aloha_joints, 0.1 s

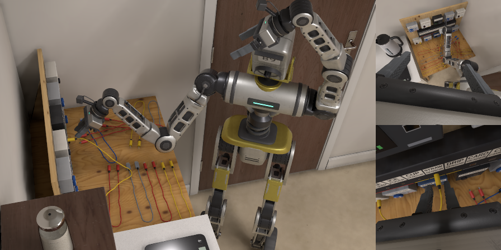R joints 26 23 65 109 -9 -99 -12, 266 -681 182, 28 -58 -76, -90 -44 0, 24. L joints 155 0 -85 36 -22 93 -25, 273 -104 735, 4 -75 -67, -99 6 -12, 110. Torso joints 472. Base. Camera 1516 1 1646, -69 -14 -71, -24 97 5
[2.708, 0.003, -1.490, 0.628, -0.382, 1.628, -0.435, 1.00, 0.448, 0.404, 1.132, 1.900, -0.164, -1.729, -0.216, 0.22, 0.472, 0.000, 0.000, 0.000]

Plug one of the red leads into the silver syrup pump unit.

[2.708, 0.004, -1.490, 0.629, -0.382, 1.628, -0.436, 1.00, 0.469, 0.376, 1.055, 2.067, -0.290, -1.875, -0.130, 0.22, 0.472, 0.000, 0.000, 0.000]
